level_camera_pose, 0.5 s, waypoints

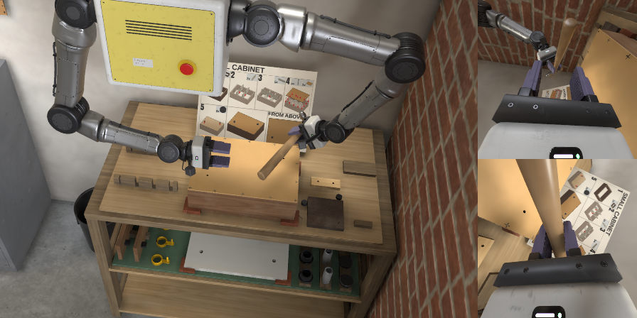R 251 1171 1225, -67 61 42, -51 -79 33, 23. L 22 1147 1098, 99 0 -12, 0 100 0, 50. Base. Camera 1416, 4 73 69, 100 -5 0
R563793556433561542449421533023 L506787524599500488500600500050 B500500500

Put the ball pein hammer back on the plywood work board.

R582791558456580541429441539000
